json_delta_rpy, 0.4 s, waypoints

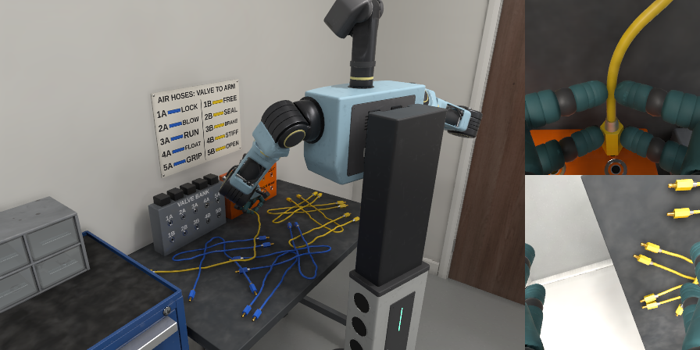R 302 -365 1031, 0 0 -100, 0 100 0, 112, tips 19 -66 131, 19 66 131, -19 66 131, -19 -66 131. L 491 103 854, 8 3 -100, -28 96 0, 3, tips 19 9 109, 19 -11 109, -19 -14 108, -19 13 108. Base. Camera -662 764 1549, 79 -49 -37, -54 -84 -2

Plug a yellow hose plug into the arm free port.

{"right": {"position": {"x": 0.0, "y": 0.2, "z": 0.2}, "thumb": {"thumb_x": 0.0, "thumb_y": 0.2, "thumb_z": 0.1}, "index": {"index_x": 0.0, "index_y": -0.2, "index_z": 0.1}, "middle": {"middle_x": 0.0, "middle_y": -0.2, "middle_z": 0.1}, "ring": {"ring_x": 0.0, "ring_y": 0.3, "ring_z": 0.1}}, "left": {"position": {"x": 18.1, "y": 9.8, "z": 2.0}, "rotation": {"roll": 0.0, "pitch": -0.8, "yaw": 0.0}, "grip": 0.00, "thumb": {"thumb_x": 0.0, "thumb_y": -3.6, "thumb_z": -2.5}, "index": {"index_x": 0.0, "index_y": 5.5, "index_z": -3.6}, "middle": {"middle_x": 0.0, "middle_y": 2.8, "middle_z": -1.7}, "ring": {"ring_x": 0.0, "ring_y": -2.7, "ring_z": -1.9}}, "base": {"forward": 0.0, "left": -0.1, "turn_left": 0.0}}
